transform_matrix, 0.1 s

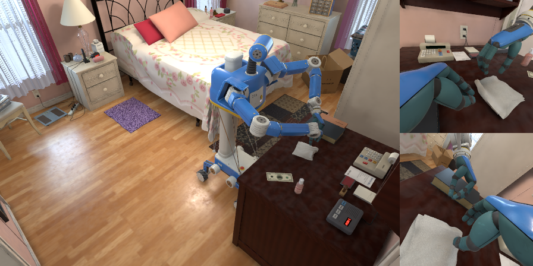R 593 20 922, -3 10 -99, 12 99 10, 42, tips 15 18 124, 21 74 125, 4 76 125. L 537 124 906, 0 -71 -70, -100 0 0, 0, tips 15 -37 124, 21 -52 126, 4 -52 126. Base. Camera 1011 -1387 2121, -55 51 -66, 69 72 -2
right matrix: -0.992 0.122 -0.031 0.593 0.118 0.988 0.104 0.020 0.043 0.100 -0.994 0.922; gripper: 0.042; thumb: 0.015 0.018 0.124; index: 0.021 0.074 0.125; middle: 0.004 0.076 0.125
left matrix: 0.001 -1.000 0.001 0.537 -0.701 -0.001 -0.713 0.124 0.713 0.000 -0.701 0.906; gripper: 0.000; thumb: 0.015 -0.037 0.124; index: 0.021 -0.052 0.126; middle: 0.004 -0.052 0.126
base: 0.000 0.000 0.000

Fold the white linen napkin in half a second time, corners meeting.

right matrix: -0.997 0.028 -0.068 0.602 0.027 1.000 0.015 0.039 0.069 0.013 -0.998 0.916; gripper: 0.039; thumb: 0.015 0.022 0.124; index: 0.021 0.071 0.125; middle: 0.004 0.074 0.125
left matrix: 0.001 -1.000 -0.001 0.536 -0.699 0.000 -0.715 0.123 0.715 0.001 -0.699 0.906; thumb: 0.015 -0.042 0.124; index: 0.021 -0.051 0.126; middle: 0.004 -0.051 0.126
